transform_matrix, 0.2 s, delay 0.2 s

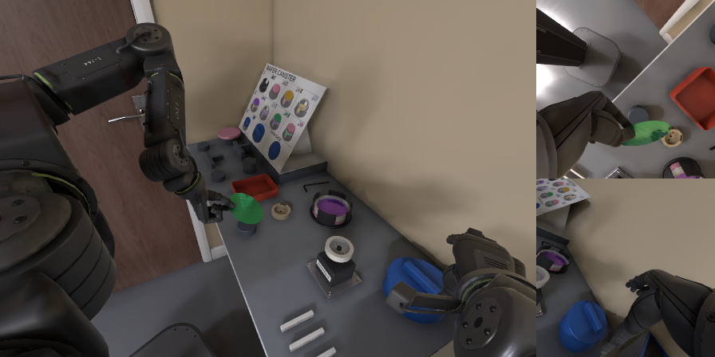R 453 -452 1041, 41 10 -91, 88 20 42, 81, tips 13 -10 103, 18 89 104, 3 90 105, -11 90 102, -24 88 86. L 363 -37 949, 82 -32 -47, 44 -17 88, 0, tips 12 -33 104, 14 -41 105, 5 -36 55, -8 -33 50, -18 -33 45. Base. Camera 131 -421 1352, 56 59 -58, 72 -69 -1
right matrix: -0.222 0.885 0.410 0.453 0.975 0.200 0.097 -0.452 0.003 0.421 -0.907 1.041; gripper: 0.081; thumb: 0.013 -0.010 0.103; index: 0.018 0.089 0.104; middle: 0.003 0.090 0.105; ring: -0.011 0.090 0.102; little: -0.024 0.088 0.086
left matrix: 0.364 0.439 0.821 0.363 0.931 -0.172 -0.321 -0.037 0.000 0.882 -0.471 0.949; gripper: 0.000; thumb: 0.012 -0.033 0.104; index: 0.014 -0.041 0.105; middle: 0.005 -0.036 0.055; ring: -0.008 -0.033 0.050; little: -0.018 -0.033 0.045
base: 0.000 0.000 0.000

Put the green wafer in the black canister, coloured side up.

right matrix: -0.222 0.885 0.410 0.453 0.975 0.200 0.096 -0.452 0.003 0.421 -0.907 1.041
left matrix: 0.403 0.431 0.807 0.435 0.915 -0.188 -0.356 -0.074 -0.002 0.882 -0.471 0.975; thumb: 0.014 -0.040 0.102; index: 0.015 -0.037 0.104; middle: 0.005 -0.037 0.054; ring: -0.009 -0.034 0.049; little: -0.017 -0.034 0.044
